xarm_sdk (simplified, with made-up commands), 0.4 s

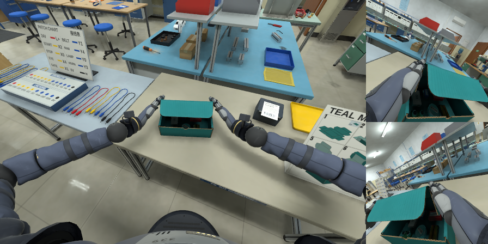R 542 -77 122, 18 89 -42, 98 -13 14, 27, tips 52 106 72, 27 143 97, 4 154 102, -18 144 98, -40 122 86. L 543 89 123, 19 -89 -41, -98 -14 -15, 27, tips 53 -106 71, 27 -143 97, 4 -153 102, -18 -145 98, -40 -123 86. Base. Head 2 50. Camera 125 3 585, 64 3 -77, 4 -100 0
right.set_servo_cartesian([541.6, -77.0, 122.3, 161.5, -63.8, 99.4])
right.set_gripper_position(238)
right.move_thumb(51.9, 106.4, 72.0)
right.move_index(26.7, 143.0, 96.9)
right.move_middle(4.4, 153.5, 102.2)
right.move_ring(-18.3, 144.0, 98.1)
right.move_little(-39.9, 122.4, 85.6)
left.set_servo_cartesian([542.6, 89.3, 123.0, -160.6, -64.0, -99.2])
left.set_gripper_position(237)
left.move_thumb(52.8, -106.4, 71.4)
left.move_index(27.0, -143.0, 96.9)
left.move_middle(4.3, -153.3, 102.2)
left.move_ring(-17.6, -145.0, 97.6)
left.move_little(-39.8, -122.6, 85.5)
base.move(0.0, 0.0, 0.0)
head.move(2.4, 50.5)

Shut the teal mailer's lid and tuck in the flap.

right.set_servo_cartesian([535.9, -94.4, 108.8, 167.9, -46.0, 105.1])
right.set_gripper_position(268)
right.move_thumb(53.9, 103.4, 77.0)
right.move_index(26.3, 142.7, 97.1)
right.move_middle(4.4, 153.0, 102.3)
right.move_ring(-17.3, 145.0, 97.1)
right.move_little(-39.8, 122.5, 85.4)
left.set_servo_cartesian([536.1, 107.8, 109.5, -167.9, -45.7, -104.7])
left.set_gripper_position(277)
left.move_thumb(54.1, -101.6, 79.4)
left.move_middle(4.5, -152.7, 102.7)
left.move_ring(-17.3, -145.0, 97.6)
left.move_little(-40.0, -122.4, 85.6)
base.move(0.1, 0.0, 0.0)
